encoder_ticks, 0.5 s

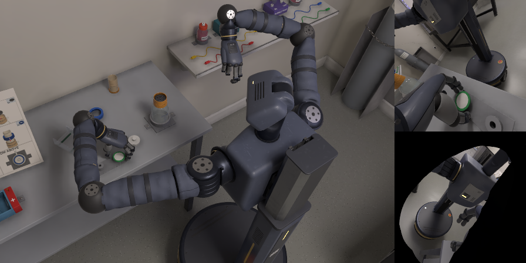R joints 118 37 -90 95 -28 106 91, 371 -129 1063, 0 0 -100, -94 34 0, 44, tips 15 18 125, 23 76 125, 6 76 125, -10 40 66, -21 39 60. L joints 80 71 -82 94 123 -94 -98, 419 349 825, 0 0 -100, 52 85 0, 54, tips 15 -12 125, 23 -81 125, 6 -81 125, -10 -40 66, -21 -39 60. Torso joints 548. Base. Camera -382 665 2063, 47 -41 -78, -58 -81 8
3387,2464,1019,3133,1732,3250,3089,44,15,18,125,23,76,125,6,76,125,-10,40,66,-21,39,60,2958,2860,1111,3120,3451,978,931,54,15,-12,125,23,-81,125,6,-81,125,-10,-40,66,-21,-39,60,548,0,0,2048

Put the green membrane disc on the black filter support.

3387,2465,1018,3133,1733,3252,3089,44,15,18,124,23,76,125,7,76,125,-10,40,67,-21,39,59,2958,2860,1110,3121,3450,979,931,44,15,-17,125,23,-76,125,6,-76,125,-10,-40,66,-21,-39,60,548,0,0,2048
